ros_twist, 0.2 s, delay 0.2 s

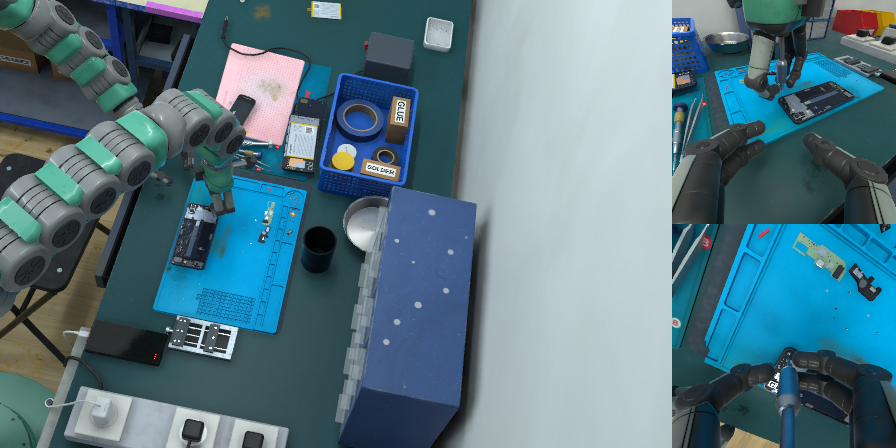R 677 194 40, -1 0 -100, 10 -99 0, 16, tips 0 -17 129, 12 16 131, -12 16 131. L 611 279 51, 47 -72 -52, -84 -54 0, 40, tips 0 29 145, 12 -28 146, -12 -28 147. Camera 455 -762 1531, 26 48 -84, 95 -29 13

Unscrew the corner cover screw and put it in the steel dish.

right_twist: {linear: {x: 0.010, y: -0.003, z: -0.001}, angular: {x: -0.01, y: -0.03, z: -1.39}}
right_gripper: {position: 0.016}
right_thumb: {thumb_x: 0.000, thumb_y: 0.000, thumb_z: 0.000}
right_index: {index_x: 0.000, index_y: 0.000, index_z: 0.000}
right_middle: {middle_x: 0.000, middle_y: 0.000, middle_z: 0.000}
left_twist: {linear: {x: 0.000, y: 0.000, z: 0.000}, angular: {x: 0.00, y: 0.00, z: 0.00}}
left_gripper: {position: 0.040}
left_thumb: {thumb_x: 0.000, thumb_y: 0.000, thumb_z: 0.000}
left_index: {index_x: 0.000, index_y: 0.000, index_z: 0.000}
left_middle: {middle_x: 0.000, middle_y: 0.000, middle_z: 0.000}
